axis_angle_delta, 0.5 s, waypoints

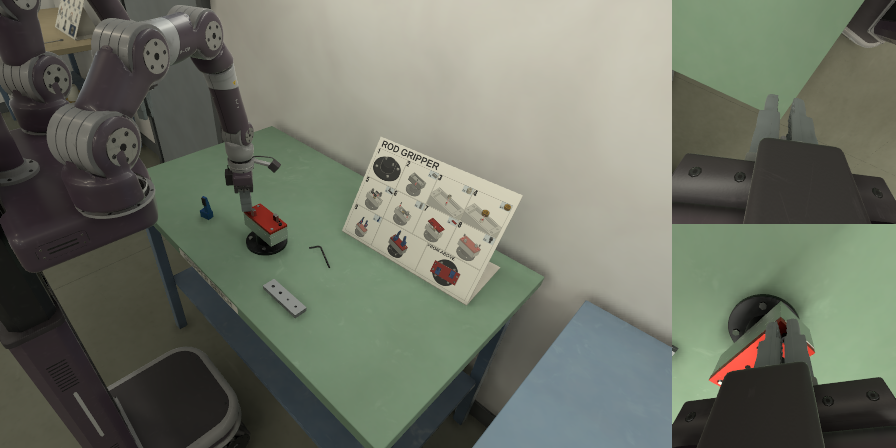R 403 -24 907, 0 0 -100, 53 85 0, 8. L 310 341 1080, 0 -1 -100, -93 -36 1, 13. Base. Camera -69 -892 1602, 54 57 -62, 74 -67 3

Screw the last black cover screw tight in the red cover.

right position: 0.8 0.4 -0.1; rotation: -0.01 0.00 -1.00 66.8; gripper: 0.0
left position: 0.0 0.0 0.0
base: 0.0 0.0 0.0
